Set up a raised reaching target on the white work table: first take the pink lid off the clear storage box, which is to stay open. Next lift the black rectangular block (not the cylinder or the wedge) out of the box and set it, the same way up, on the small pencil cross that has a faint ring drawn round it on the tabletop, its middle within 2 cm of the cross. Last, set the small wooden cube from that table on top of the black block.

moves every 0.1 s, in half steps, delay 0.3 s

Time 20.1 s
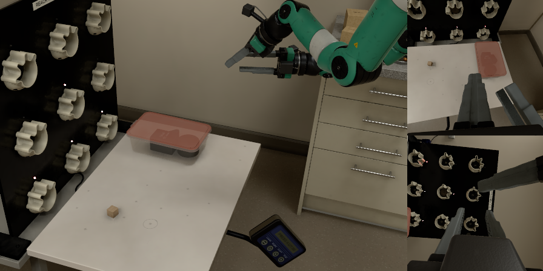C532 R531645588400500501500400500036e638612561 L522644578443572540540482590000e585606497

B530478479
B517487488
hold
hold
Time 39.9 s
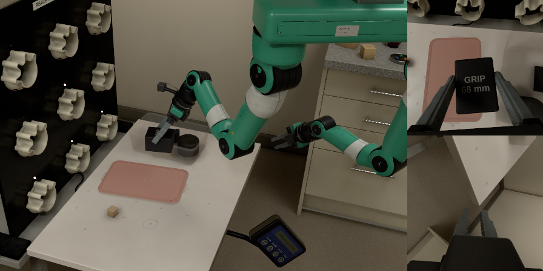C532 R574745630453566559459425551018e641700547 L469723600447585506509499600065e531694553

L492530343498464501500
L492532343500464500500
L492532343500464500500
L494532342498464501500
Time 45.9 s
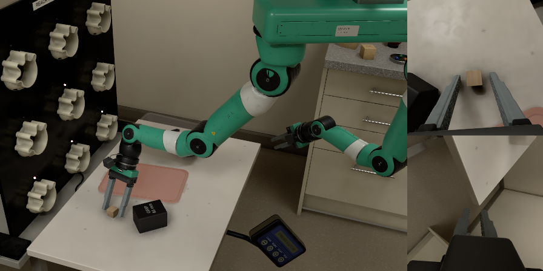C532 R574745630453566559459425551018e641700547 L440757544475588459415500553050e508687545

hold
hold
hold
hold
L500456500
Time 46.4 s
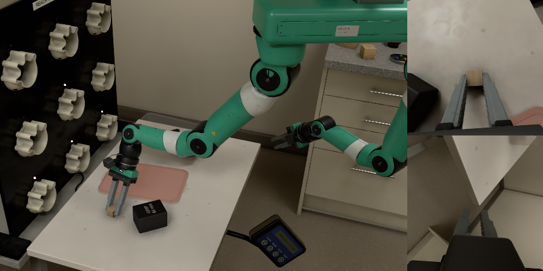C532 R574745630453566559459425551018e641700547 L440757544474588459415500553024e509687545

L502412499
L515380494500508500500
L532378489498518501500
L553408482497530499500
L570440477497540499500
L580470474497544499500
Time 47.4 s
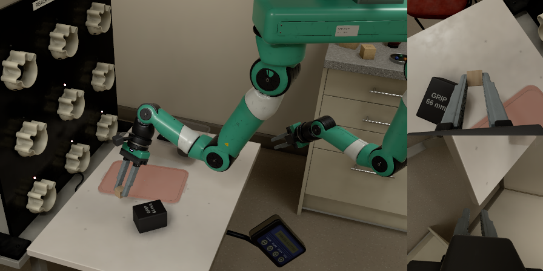C532 R574745630453566559459425551018e641700547 L449735541466588465427499569024e522695538

L575520477500542500500
L555520485500530500500
L531512491500518500500
hold
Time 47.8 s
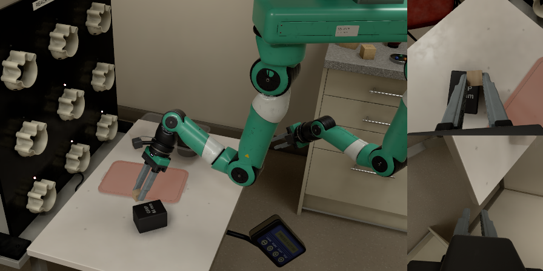C532 R574745630453566559459425551018e641700547 L462735538458587475447499585024e539700530

hold
hold
hold
L500512500
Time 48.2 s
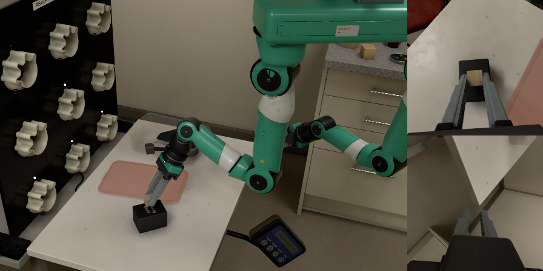C532 R574745630453566559459425551018e641700547 L469737536455587480459500591024e549701525

L500524500499500498500
L500530500
L500526500
L500518500
L500512500500500500526
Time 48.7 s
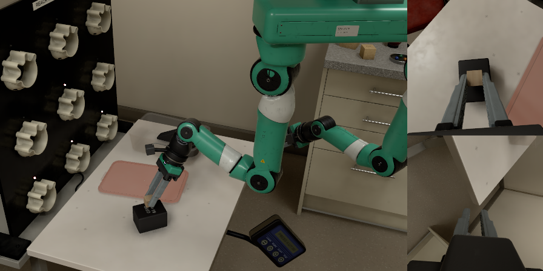C532 R574745630453566559459425551018e641700547 L469739536456587480460500591024e549701525

hold
hold
hold
hold
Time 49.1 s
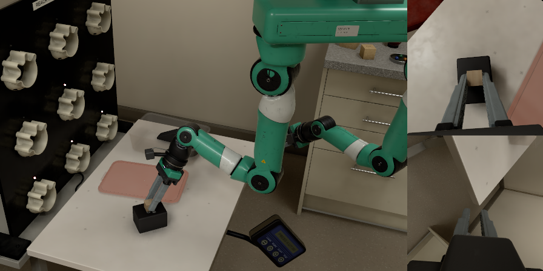C532 R574745630453566559459425551018e641700547 L469742536456588480460500591024e550701525

hold
hold
hold
L509462505499500503500
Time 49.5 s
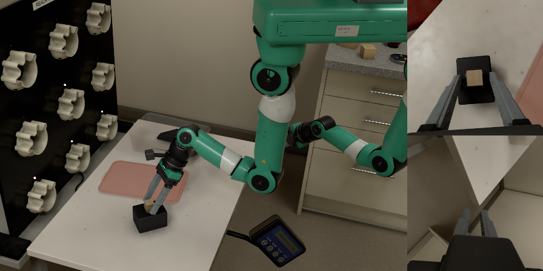C532 R574745630453566559459425551018e641700547 L469743536456588480460500591050e550701525

L517424508499500507500
L524392511496500515500
L527380512492500521500
L530376513489500524500
L529380512489498526500
L523410508493498520500
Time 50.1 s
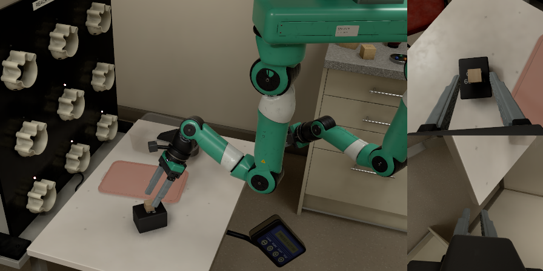C532 R574745630453566559459425551018e641700547 L471734537453586480460500592050e550701525

hold
hold
hold
L500498500498500501500
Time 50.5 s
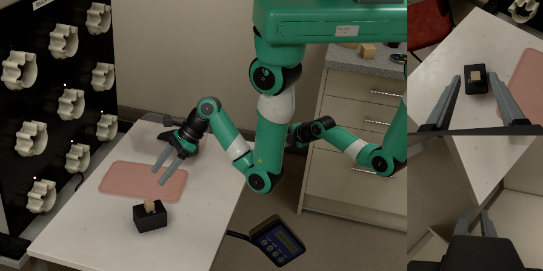C532 R574745630453566559459425551018e641700547 L475716539443578475460500592050e549701524

hold
hold
hold
hold
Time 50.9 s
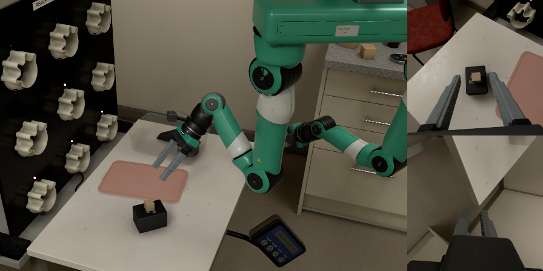C532 R574745630453566559459425551018e641700547 L476713539441577474459499591050e549701525

hold
hold
hold
hold
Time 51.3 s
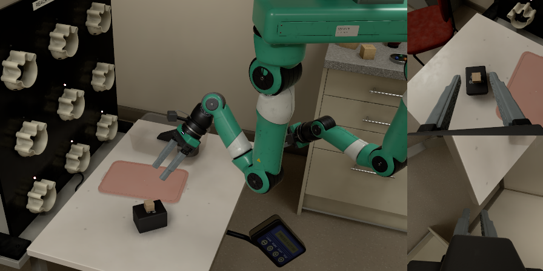C532 R574745630453566559459425551018e641700547 L476713539441576474459500591050e549701525

hold
hold
hold
hold
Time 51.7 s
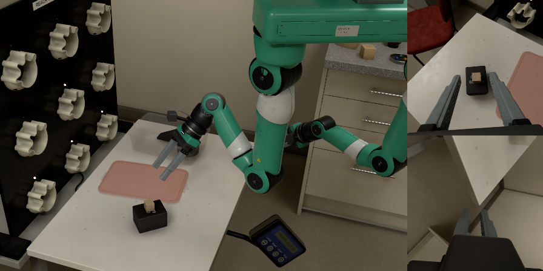C532 R574745630453566559459425551018e641700547 L476713539441576474459500591050e549701525

done
